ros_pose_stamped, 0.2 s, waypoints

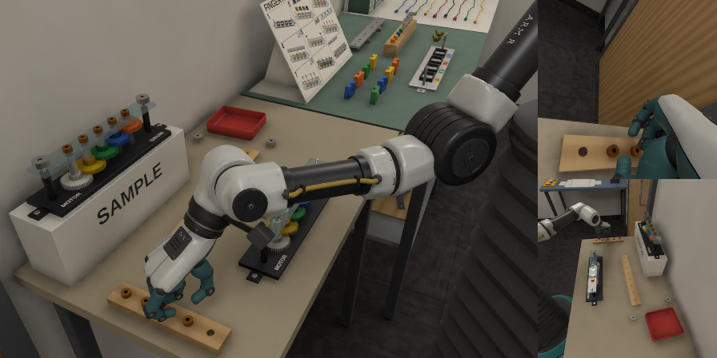R 603 -151 46, -1 0 -100, 94 33 -1, 14, tips 17 26 106, 18 67 107, 6 43 74, -10 40 66, -21 39 59. Base. Camera 605 302 608, -23 -77 -59, -96 28 0
pose: {position: {x: 0.6026, y: -0.1511, z: 0.0461}, orientation: {x: -0.578, y: -0.816, z: 0.004, w: 0.004}}
gripper: {position: 0.0138}
thumb: {thumb_x: 0.0171, thumb_y: 0.0264, thumb_z: 0.1063}
index: {index_x: 0.0175, index_y: 0.0672, index_z: 0.1072}
middle: {middle_x: 0.0065, middle_y: 0.0432, middle_z: 0.0739}
ring: {ring_x: -0.0097, ring_y: 0.0404, ring_z: 0.0656}
little: {little_x: -0.0214, little_y: 0.0394, little_z: 0.0593}
base: {forward: 0.0000, left: 0.0000, turn_left: 0.000}

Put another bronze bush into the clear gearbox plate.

pose: {position: {x: 0.6045, y: -0.1492, z: 0.0273}, orientation: {x: -0.579, y: -0.815, z: 0.002, w: 0.001}}
gripper: {position: 0.0139}
thumb: {thumb_x: 0.0172, thumb_y: 0.0263, thumb_z: 0.1063}
index: {index_x: 0.0175, index_y: 0.0673, index_z: 0.1073}
middle: {middle_x: 0.0057, middle_y: 0.0435, middle_z: 0.0739}
ring: {ring_x: -0.0098, ring_y: 0.0405, ring_z: 0.0658}
little: {little_x: -0.0212, little_y: 0.0395, little_z: 0.0586}
base: {forward: 0.0000, left: -0.0001, turn_left: 0.000}
